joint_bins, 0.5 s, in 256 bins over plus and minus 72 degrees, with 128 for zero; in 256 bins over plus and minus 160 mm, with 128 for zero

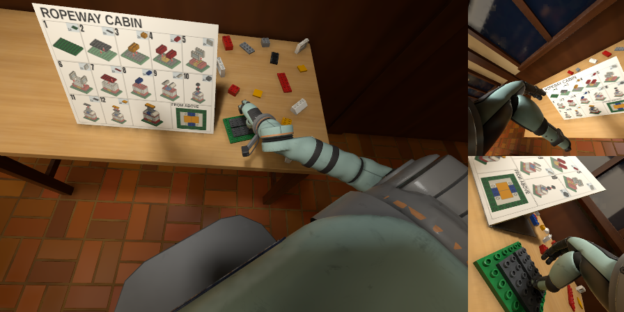R joints 1 47 -21 127 6 -71 73, 445 -309 741, 35 -20 -92, 93 -4 36, 36, tips 13 15 104, 18 63 105, 4 64 105. L joints 149 49 -94 100 130 -94 109, 468 3 1179, 0 0 -100, -100 0 0, 81, tips 13 10 103, 18 -89 104, 3 -90 105. Torso joints 184. Base. Head -30 55. Camera 154 -37 1279, 32 -29 -90, -49 -87 10

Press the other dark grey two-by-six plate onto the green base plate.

133 127 133 129 151 114 128 113 128 128 128 128 128 128 128 128 128 128 128 128 128 128 128 128 255 128 128 128 128 128 128 128 128 128 128 128 128 128 128 128
